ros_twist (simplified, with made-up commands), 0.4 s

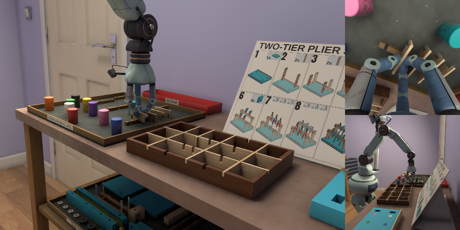R 450 131 40, 0 -1 -100, 95 31 0, 0, tips 0 -11 146, 4 4 145, -6 5 144. Base. Camera 84 -712 280, 48 84 -26, 87 -49 4

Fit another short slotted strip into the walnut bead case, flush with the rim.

twist: {linear: {x: 0.000, y: -0.009, z: 0.083}, angular: {x: 0.00, y: 0.00, z: -0.02}}
gripper: {position: 0.021}
thumb: {thumb_x: 0.000, thumb_y: 0.000, thumb_z: 0.000}
index: {index_x: 0.000, index_y: 0.000, index_z: 0.000}
middle: {middle_x: 0.000, middle_y: 0.000, middle_z: 0.000}
cmd_vel: {linear: {x: 0.000, y: 0.000}, angular: {z: 0.000}}
